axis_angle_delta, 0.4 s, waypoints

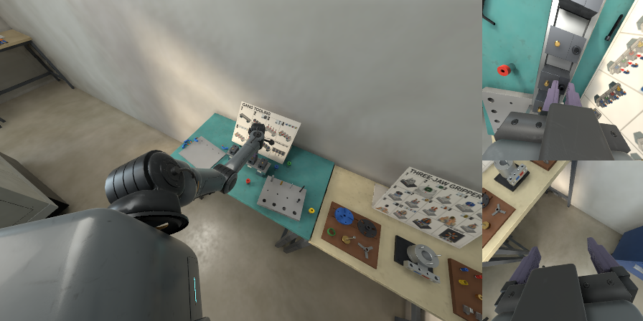R 531 -294 1105, 61 -11 -79, -4 -99 11, 94. L 410 642 981, -1 0 -100, 61 79 -1, 18. Base. Head 76 56. Camera 177 69 1801, 14 55 -83, 97 -24 0

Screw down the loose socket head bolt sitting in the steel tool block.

left position: 0.0 0.0 0.0; rotation: 0.07 0.17 -0.98 0.1; gripper: 0.1
base: 0.0 0.0 0.0
